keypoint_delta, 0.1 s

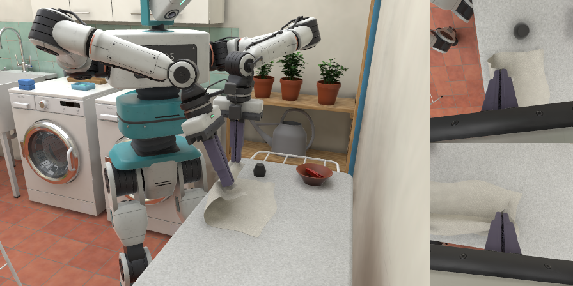R 33 364 744, 38 92 -12, -31 1 -95, 2. L 65 383 930, 0 100 0, 97 0 -26, 2. Camera 1345, 0 35 94, 100 -1 0

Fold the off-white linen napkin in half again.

R522515492500500494503500503 L522513494506500499497500502
